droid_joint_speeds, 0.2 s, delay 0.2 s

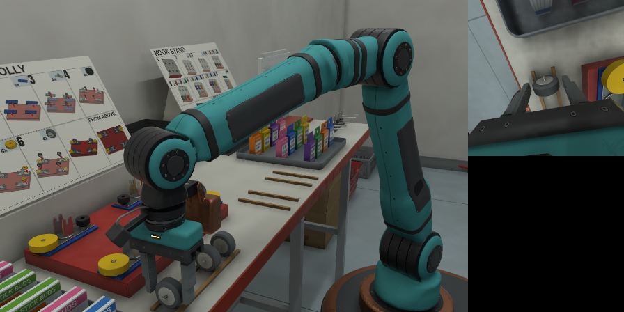R joints -64 18 88 0 74 156, 398 697 32, 0 0 -100, 100 -4 0, 62. Base. Camera 38 1196 447, 41 -86 -30, -90 -43 -2

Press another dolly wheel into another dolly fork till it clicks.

[0.00, 0.00, 0.00, 0.00, 0.00, 0.00, 0.67, 0.000, 0.000, 0.00]
